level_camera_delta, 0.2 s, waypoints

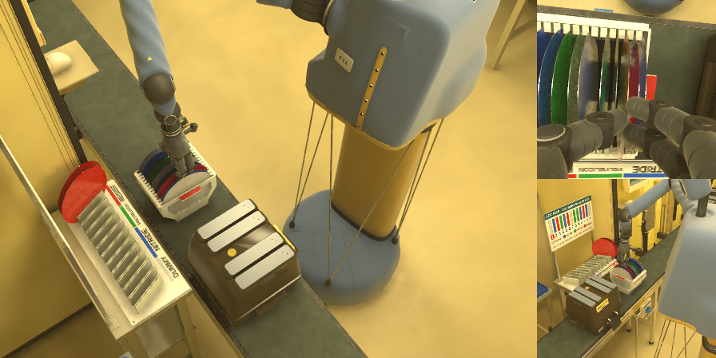R -255 1579 1072, 5 100 -7, 61 -9 -79, 0, tips 0 -10 175, 15 8 177, -15 8 177. Base. Camera 1811, 1 84 55, 100 -2 0

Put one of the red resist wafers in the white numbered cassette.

R500500500t500499500i500502500m500501500 B500500500
